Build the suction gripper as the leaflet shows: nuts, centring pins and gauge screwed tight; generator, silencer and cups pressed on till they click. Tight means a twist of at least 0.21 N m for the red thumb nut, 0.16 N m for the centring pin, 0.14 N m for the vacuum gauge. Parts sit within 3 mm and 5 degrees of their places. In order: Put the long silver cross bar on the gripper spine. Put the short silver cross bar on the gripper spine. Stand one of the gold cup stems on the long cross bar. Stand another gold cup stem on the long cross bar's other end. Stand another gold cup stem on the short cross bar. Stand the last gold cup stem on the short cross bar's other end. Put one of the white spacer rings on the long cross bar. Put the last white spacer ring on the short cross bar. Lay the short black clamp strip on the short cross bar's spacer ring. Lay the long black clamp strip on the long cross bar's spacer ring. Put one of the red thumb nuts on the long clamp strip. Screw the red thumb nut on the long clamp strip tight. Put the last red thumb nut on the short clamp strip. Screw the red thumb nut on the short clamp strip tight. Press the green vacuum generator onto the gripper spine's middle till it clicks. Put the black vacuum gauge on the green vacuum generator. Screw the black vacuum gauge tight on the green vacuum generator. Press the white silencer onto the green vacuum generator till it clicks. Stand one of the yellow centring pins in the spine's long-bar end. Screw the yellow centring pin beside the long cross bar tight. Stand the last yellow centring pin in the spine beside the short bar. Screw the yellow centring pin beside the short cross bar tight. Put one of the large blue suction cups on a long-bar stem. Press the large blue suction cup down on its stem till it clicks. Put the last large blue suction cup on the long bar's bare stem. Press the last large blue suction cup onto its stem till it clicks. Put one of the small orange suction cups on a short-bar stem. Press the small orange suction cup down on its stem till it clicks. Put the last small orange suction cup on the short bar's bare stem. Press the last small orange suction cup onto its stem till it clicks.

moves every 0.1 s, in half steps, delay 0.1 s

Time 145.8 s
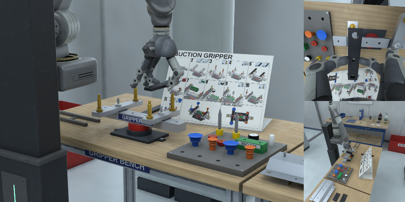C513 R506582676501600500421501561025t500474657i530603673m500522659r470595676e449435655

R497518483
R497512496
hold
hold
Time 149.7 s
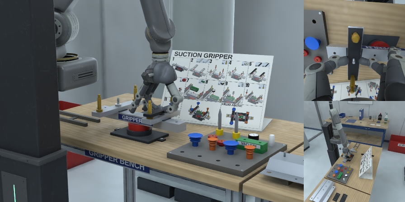C513 R505602674501600499420501561027t500473657i530604673m500523660r470595676e469443655

Rt500497500i500496503m500503500
Rt500496500m500503499
Rt500492502i500510493m500508500r500515492
Rt500493501i500510493r500519489
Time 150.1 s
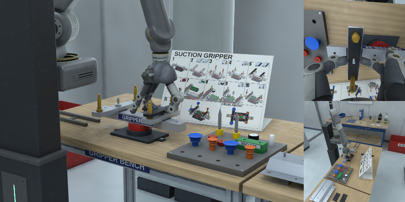C513 R505603674501600499420501561035t500469657i530601675m500527659r470597675e469443655

Rt500497501i500518487r500523485
Ri500513491r500516489
Rr500511492
Ri500513489r500507495
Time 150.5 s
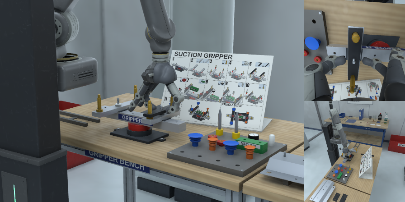C513 R505603674501600499420501561043t500466658i530616665m500532660r470621660e469443655

hold
Rr500502498
hold
R500496500r500502498
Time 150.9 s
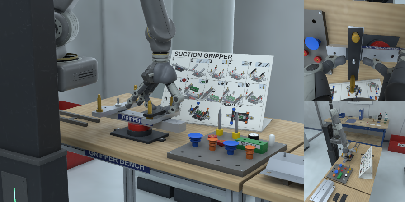C513 R505602674501600499420501561043t500466658i530624657m500532660r470622659e469443655

R500478500r500503497
R498458499
R498450499
R500456500r500504496
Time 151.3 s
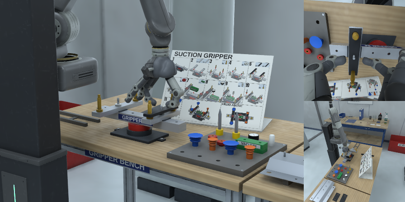C513 R505595674501600499420502561043t500466658i530624657m500532660r470622660e461439654

R502474501
hold
hold
hold
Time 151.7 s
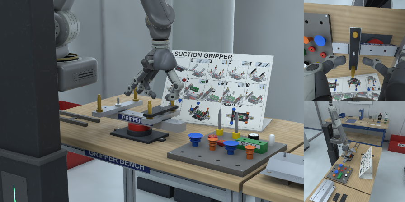C513 R505591674501600499420501561043t500466658i530624657m500532660r470622659e458438653

hold
R500490500e501490494
R500474500e501474494
R498460499e499462497
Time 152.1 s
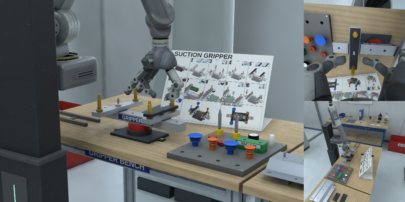C513 R505588674501600499420501561043t500466658i530624657m500532660r470622659e458435653

R500458500e501458498
R500468500e504464500
R500484500e504480500
hold
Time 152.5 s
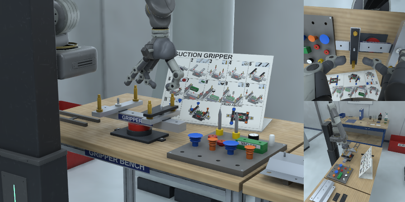C513 R505582674501600499420501561043t500466658i530624657m500532660r470622659e459428653

hold
hold
hold
hold
B500500504
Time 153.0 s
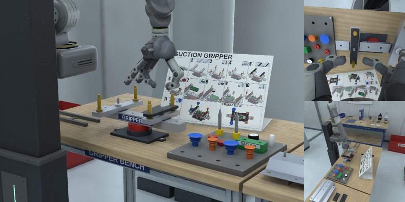C513 R505582674501600499420501561043t500466658i530624657m500532660r470622659e458428653

B499500515
B499500530
B499500543
R499500502 B498500554
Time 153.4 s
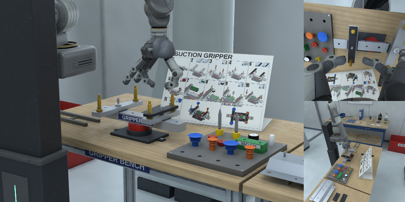C513 R503582679501600499417501555043t500466658i530624657m500532660r470622659e457428656

B497500562
R497498501 B497500568
B498500571
B498500572
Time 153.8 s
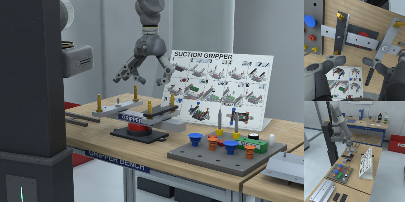C513 R494581695501600499407501538043t500466658i530624657m500532660r470622659e453428664

B498500569
B497500563
B498500555
B498500546
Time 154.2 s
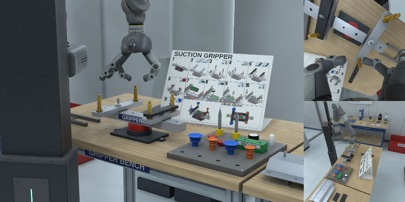C513 R481581710501600499402501518043t500466658i530624657m500532660r470622659e448428670

R502502501 B499500534
B500500520
R503500499 B498500506
B490500499
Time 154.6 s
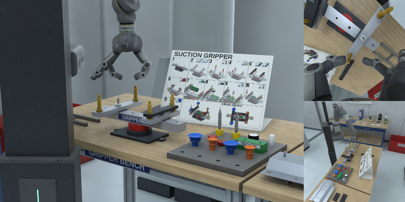C513 R475582715501600500400501509043t500466658i530624657m500532660r470622659e446428672

B478500496
B465500494
B454500492
R500498496 B446500492
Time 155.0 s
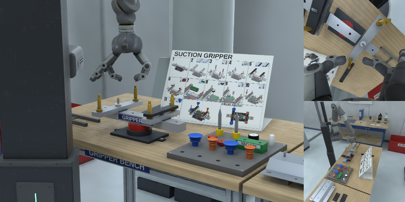C513 R475582703501600499401501510043t500466658i530624657m500532660r470622659e447428657

B442501492
B442501492
B445500494
B451500495
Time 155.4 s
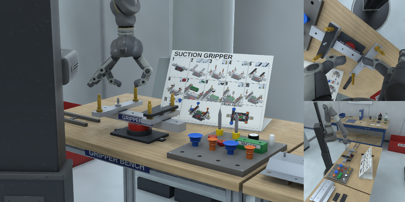C513 R476581675501600500401501513043t500466658i530624657m500532660r470622659e446428631

B461500494
B473500496
B487500498
B497500495
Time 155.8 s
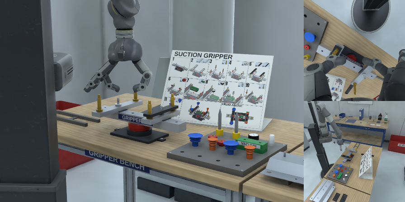C513 R476581659501600500401501514043t500466658i530624657m500532660r470622659e446428618

B501500485
B503500472
R502500496500502500500 B503500458
B504500447
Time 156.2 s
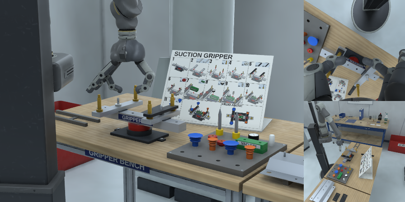C513 R481581655501600499402501521043t500466658i530624657m500532660r470622659e448428616

B504500438
B505500432
R501500498 B505500428
B505500428
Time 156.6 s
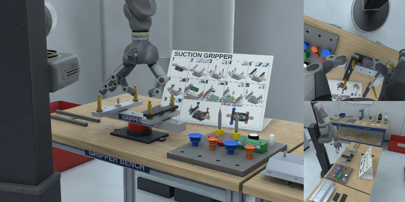C513 R493582642501600499408501540043t500466658i530624657m500532660r470622659e453428609

B504500431
B504500437
B503500446
B503500456
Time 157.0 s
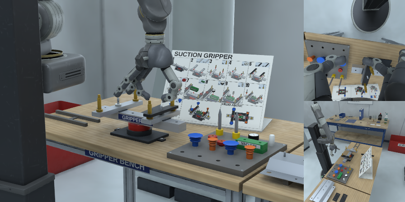C513 R502582626501600499419501558043t500466658i530624657m500532660r470622659e457428602

B502500469
R499500502 B501500483
hold
hold
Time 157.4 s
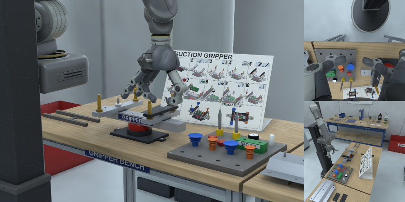C513 R505582619501600499424501564043t500466658i530624657m500532660r470622659e457428600

hold
hold
R503486517 B500500500
R503474539
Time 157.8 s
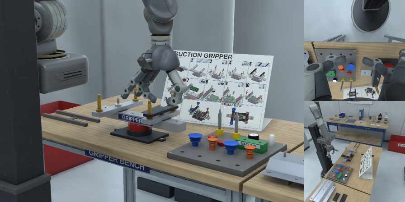C513 R505581620501600499424501564043t500466658i530624657m500532660r470622659e457427601

R505476571
R506486598500498500500
R500498614501496503500
R495504620501496503500
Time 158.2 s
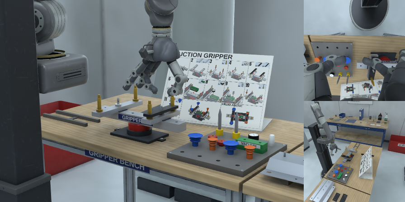C513 R506577637501600499423502564043t500466658i530624657m500532660r470622659e458428607

R487508623502496501500
R483512623502496501500
R480512619502496501500
R480514619504496500500
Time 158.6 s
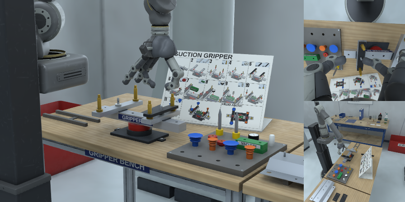C513 R503579665499600499421500562043t500466658i530624657m500532660r470622659e467433619

R480514619504496502500
R479512621502496501500
R482514620
R479514621503496499500
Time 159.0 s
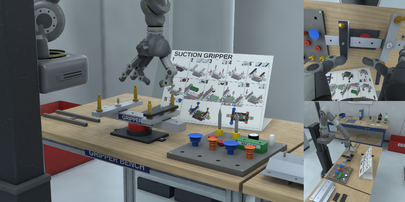C513 R499582692499600499420499559043t500466658i530624657m500532660r470622659e473440634

R477514620
R480512619502496501500
R480514619502496501500
R480514619
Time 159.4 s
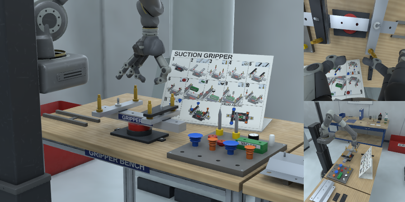C513 R494585719498600500418499557043t500466658i530624657m500532660r470622659e475451651

R480514619504496500500
R480514619
R481518617502496501500
R481522617502496501500
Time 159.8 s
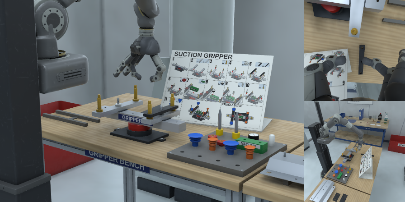C513 R490589746498600500417498556043t500466658i530624657m500532660r470622659e475465668

R481530617504496500500
R482542611504496500500
R486564593503496499500
R490588571503496499500
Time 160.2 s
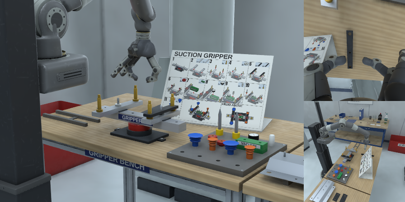C513 R485597771496600501415496553043t500466658i530624657m500532660r470622659e469488685

R500604536
R515604505504498500500
R536572482
R552534472503498499500
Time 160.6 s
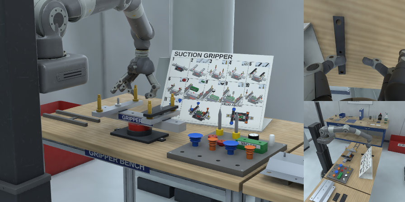C513 R486618777496600501414496552043t500466658i530624657m500532660r470622659e469506690

R545510475
R528504484
R512502494
hold
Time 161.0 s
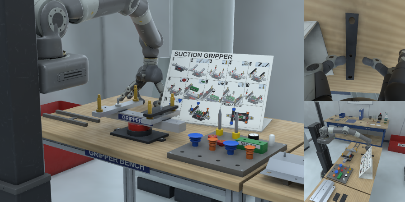C513 R494621773496600502414496551043t500466658i530624657m500532660r470622659e473506687

hold
hold
hold
R505514498
R511528496
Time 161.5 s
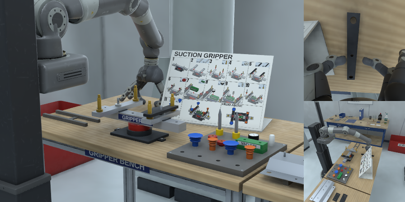C513 R495622773496600502414496551043t500466658i530624657m500532660r470622659e473507688

R508532497500502500500
R503530499
R498524499
R498516499
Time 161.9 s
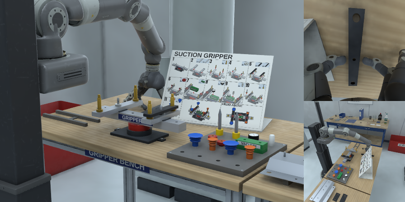C513 R496628772497600502415496552043t500466657i530624657m500532660r470622659e473512688

R498512499
R497512501
Rt500499502
hold
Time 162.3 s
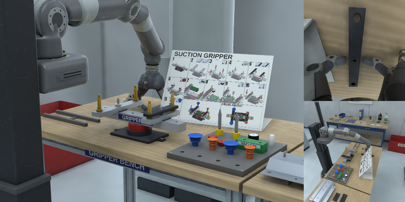C513 R496629772497600502415497552043t500466656i530624657m500532660r470622659e473512688

Rt500504502m500496500r500503497
Rt500505502
Rm500496500
Rt500504501m500496500r500503497
Rm500496500
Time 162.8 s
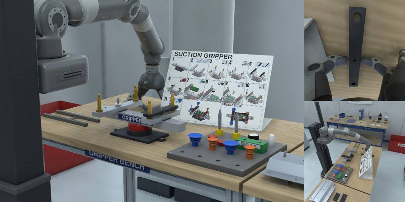C513 R496628772498600502415497552035t500470657i530624657m500528660r470621660e473512688

Rm500496500
Rt500501500m500496498r500503497
Rt500508498i500495505m500485493r500501499
Rt500514494i500493506m500475486r500497502
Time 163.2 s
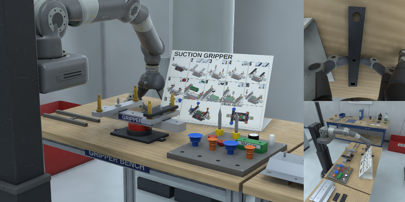C513 R496629772497600502414497552029t500472656i530624657m500523658r470620661e473512688

Rt500516493i500493506m500474485r500494505
Rt500519493i500490508m500474486r500493505
Rt500519492i500493505m500474486r500493505
R499510497t500519492i500493505m500473485
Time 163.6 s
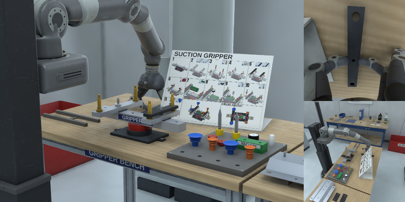C513 R496629773496600503414496552025t500473656i530614666m500521658r470614666e473512688

Rr500492505
Rr500492505
R499510497i500496503r500492505
R499504497r500492505
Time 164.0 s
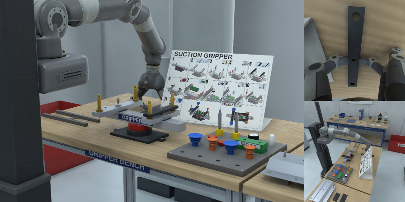C513 R496628773495600503415494552025t500473656i530611668m500522659r470610668e474512688

R499494497
R499486497r500492505
R496480500
R478478509m500472483r500495503e492486503
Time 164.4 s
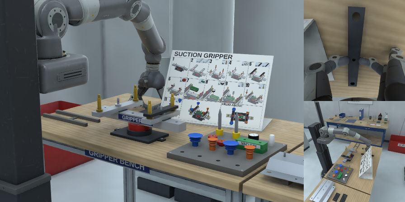C513 R495625773496600502415495552025t500474657i530608670m500522659r470603673e473509688

R460476518
R455452520
R456424512
R468404482498504499500
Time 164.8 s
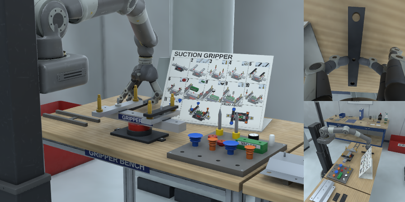C513 R486616776497600502414496552025t500474657i530608670m500522659r470601674e470501689

R480400450498504499500
R482412427498504499500
R478426412498504499500
R475440401498504499500
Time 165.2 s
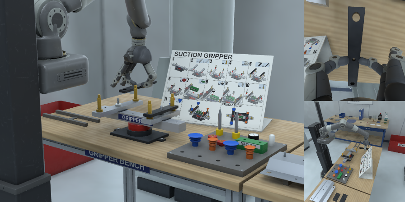C513 R480595759499600502416498555025t500474657i530608670m500522659r470601674e471474677

R472448393496504500500
R472456389496506500500
R471462386
R470468383496504500500
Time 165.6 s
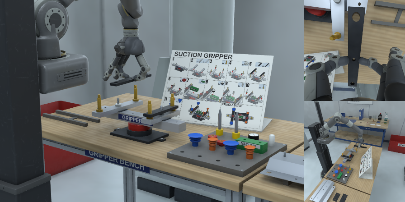C513 R475586738500600502418499557025t500474657i530608670m500522659r470601674e467453662

R470472383496506498500
R470478388496506498500
R474486394
R478502416497502501500
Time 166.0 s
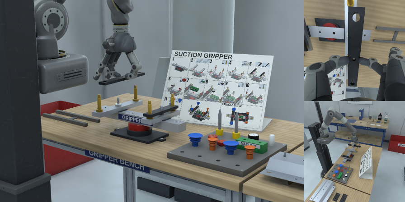C513 R467582710501600501420501560025t500474657i530608670m500522659r470601674e460439647

R485514444497502501500e498488481
R492518470
R497514488
R499508497
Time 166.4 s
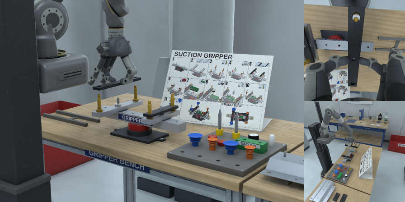C513 R466585704501600500421501561025t500474657i530608670m500522659r470601674e460437645

R500502500
hold
hold
hold
R500510500
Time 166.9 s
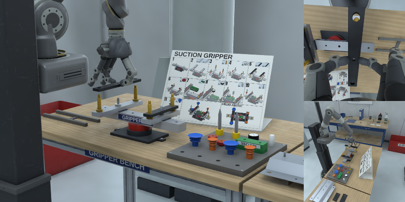C513 R466585704501600499421501561025t500474657i530608670m500522659r470601674e460438645

R499520502
R499524502
R500522500t500518490m500472484r500499500
R501516498
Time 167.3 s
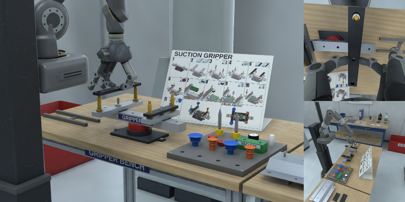C513 R466590705501600499421501561025t500474657i530608670m500522659r470601674e462440649

R500510500
R500508500r500497501
R500508500
R500506500r500496502
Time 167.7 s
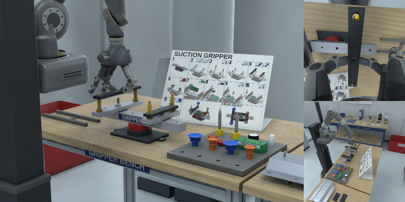C513 R466593705501600499421501561025t500474657i530608670m500522659r470598675e462441650

hold
hold
hold
R499506497502500501500
R499516497
